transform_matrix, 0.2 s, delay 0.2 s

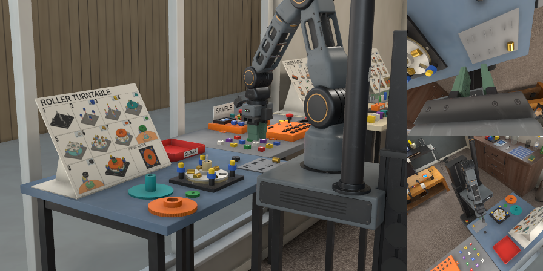R 353 -129 115, -1 -1 -100, -20 -98 1, 25. Base. Camera -470 1409 496, 54 -81 -22, -83 -56 0
matrix: 0.980 -0.198 -0.008 0.353 -0.198 -0.980 -0.007 -0.129 -0.006 0.009 -1.000 0.115; gripper: 0.025
base: 0.000 0.000 0.000

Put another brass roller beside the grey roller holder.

matrix: 0.933 -0.361 -0.010 0.367 -0.361 -0.933 -0.001 -0.025 -0.009 0.005 -1.000 0.114
